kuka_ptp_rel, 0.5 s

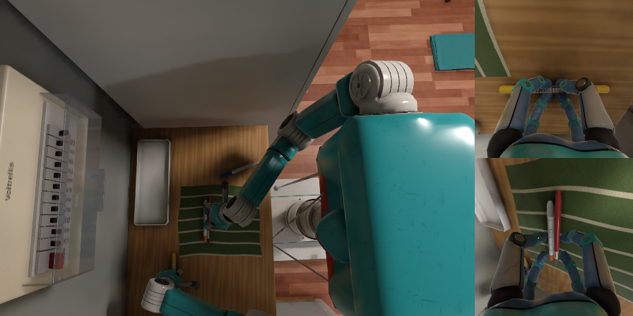R joints 19 3 -46 92 -2 -83 -81, 419 -30 49, 44 7 -90, -63 74 -25, 33, tips 0 -24 123, 23 0 122, 0 22 122, -22 0 122. L joints 55 4 -28 26 32 -74 -26, 557 166 16, 0 0 -100, -69 72 0, 13, tips 0 13 121, 13 0 121, 0 -13 121, -13 0 121. Torso joints 560. Base. Camera 337 -31 1111, -1 -18 -98, -100 5 0

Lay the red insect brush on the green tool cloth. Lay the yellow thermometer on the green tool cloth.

R: PTP_REL {A1 -7.98, A2 -0.78, A3 8.30, A4 9.93, A5 -2.08, A6 -10.93, A7 11.01}
R: GRIP(45.2)
R: SET_middle({middle_x 0.0, middle_y 1.0, middle_z 0.7})
R: SET_ring({ring_x -1.0, ring_y 0.0, ring_z 0.7})
L: PTP_REL {A1 -12.77, A2 3.67, A3 -3.64, A4 36.29, A5 -6.12, A6 -13.75, A7 14.16}
L: GRIP(0.0)
